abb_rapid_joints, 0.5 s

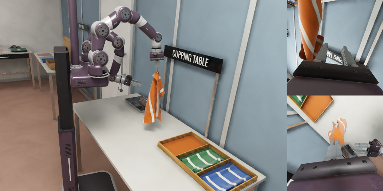R joints -6 5 38 82 0 47 -66, 476 -145 511, 12 1 -99, -94 32 -11, 2. L joints -23 30 81 85 1 -94 0, 424 37 346, 91 -37 -21, 38 93 0, 45. Torso joints 991. Base. Camera -159 -1498 885, 35 87 -36, 93 -35 6
T_ROB_R: MoveAbsJ [-5.9,5.1,38.3,82.3,0.1,47.0,-65.7], vmax, fine, tool0;
T_ROB_R: g_MoveTo 1.7;
T_ROB_L: MoveAbsJ [-23.3,30.0,80.7,85.3,1.1,-94.1,0.5], vmax, fine, tool0;
T_ROB_L: g_MoveTo 45.4;
Set_torso [990.7];
Set_base [0.0,0.0,0.0];

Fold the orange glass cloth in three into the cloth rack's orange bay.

T_ROB_R: MoveAbsJ [-5.9,5.2,38.2,82.3,0.4,47.1,-76.1], vmax, fine, tool0;
T_ROB_R: g_MoveTo 0.0;
T_ROB_L: MoveAbsJ [-25.9,30.3,79.2,84.0,1.0,-92.6,0.4], vmax, fine, tool0;
